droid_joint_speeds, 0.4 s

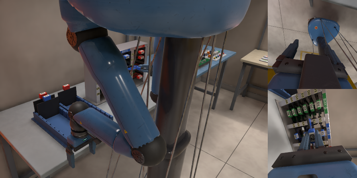R joints 70 -5 105 79 -87 15, 402 -468 261, 95 25 -17, 18 -2 98, 20. L joints 0 -49 140 0 -92 0, 151 216 124, 0 0 -100, 0 -100 0, 94. Torso joints 806. Base. Camera -419 608 792, 56 -69 -45, -76 -65 5

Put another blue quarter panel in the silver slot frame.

[-0.08, 0.21, -0.60, 0.43, 0.27, -0.58, 1.00, 0.02, 0.00, 0.00, 0.00, 0.01, -0.02, 0.00, 0.000, 0.000, 0.000, 0.000]
